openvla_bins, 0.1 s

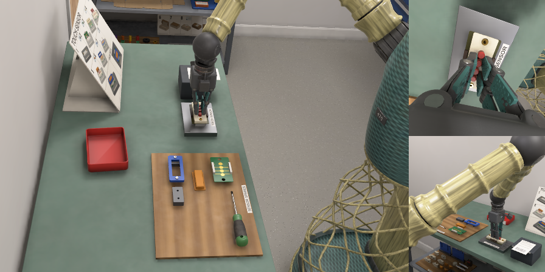R -16 -99 1703, -10 77 63, 99 1 14, 11. Base. Camera 1066, 10 -77 -63

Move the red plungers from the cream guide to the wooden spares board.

128 126 126 128 128 128 0 128 128 128
